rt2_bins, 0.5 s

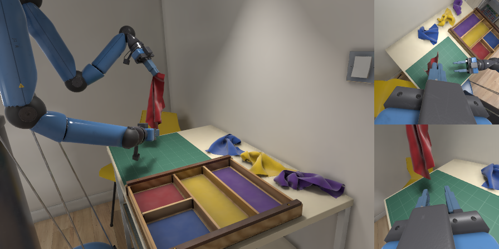R 461 10 922, 58 77 -27, 80 -60 1, 40. L 542 137 1166, 38 -46 -80, -77 -64 0, 2. Base. Camera 195 -1021 1286, 37 88 -31, 91 -41 -7

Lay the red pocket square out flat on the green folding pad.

0 134 163 131 135 122 108 146 132 128 145 124 124 128 247 128 128 128
